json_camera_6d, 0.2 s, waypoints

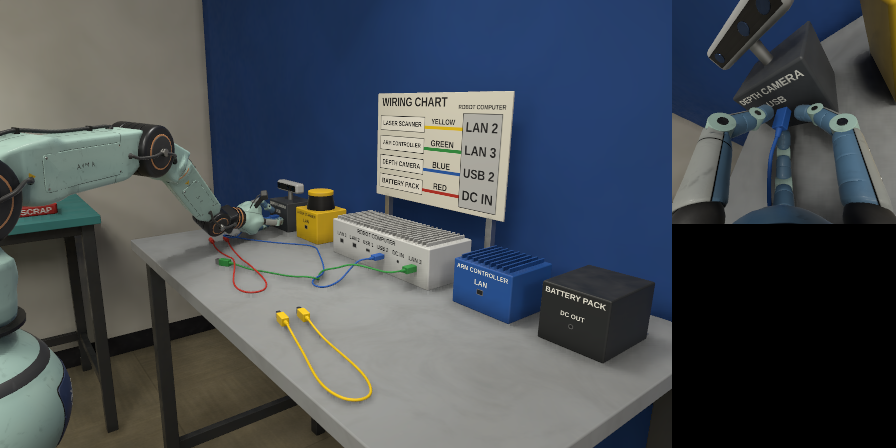R -191 -19 1496, 51 -2 86, 22 97 -12, 28, tips 0 -22 147, 19 11 147, -20 11 147. Base. Camera 381, 0 -97 -24
{"arm": {"position": [-0.191, -0.019, 1.496], "rotation": [0.828, -0.250, -0.501, 0.222, 0.968, -0.116], "gripper": 0.028, "thumb": [0.000, -0.022, 0.147], "index": [0.019, 0.011, 0.147], "middle": [-0.020, 0.011, 0.147]}, "base": [0.000, 0.000, 0.000]}

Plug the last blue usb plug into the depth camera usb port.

{"arm": {"position": [-0.191, -0.018, 1.492], "rotation": [0.828, -0.251, -0.502, 0.224, 0.968, -0.116], "gripper": 0.028, "thumb": [0.000, -0.022, 0.147], "index": [0.018, 0.010, 0.147], "middle": [-0.021, 0.011, 0.147]}, "base": [0.000, 0.000, 0.000]}
